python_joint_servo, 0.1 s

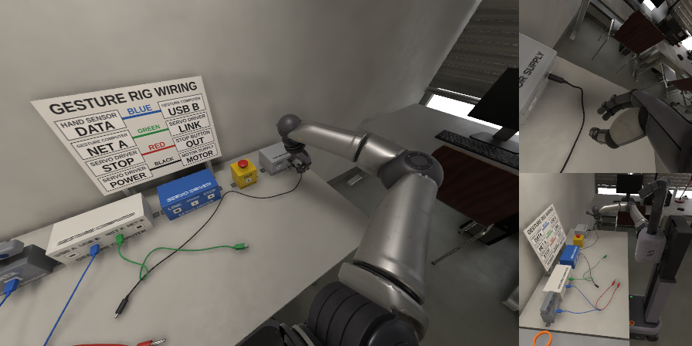R joints 134 66 44 91 88 97 -45, 471 -404 118, 20 20 -96, -43 -86 -27, 23, tips 12 22 104, 20 58 105, 5 57 105, -8 34 56. Torso joints 681. Base. Camera 121 -45 558, 62 -37 -69, -51 -86 0
arm.servo_j([2.340, 1.152, 0.760, 1.582, 1.534, 1.692, -0.781])
arm.gripper.move(0.023)
arm.move_thumb(0.012, 0.022, 0.104)
arm.move_index(0.020, 0.058, 0.105)
arm.move_middle(0.005, 0.057, 0.105)
arm.move_ring(-0.008, 0.034, 0.056)
torso.move(0.681)
base.move(0.000, 0.000, 0.000)

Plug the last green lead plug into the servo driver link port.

arm.servo_j([2.346, 1.148, 0.804, 1.784, 1.709, 1.724, -0.212])
arm.gripper.move(0.025)
arm.move_thumb(0.012, 0.020, 0.104)
arm.move_middle(0.005, 0.058, 0.106)
arm.move_ring(-0.008, 0.034, 0.055)
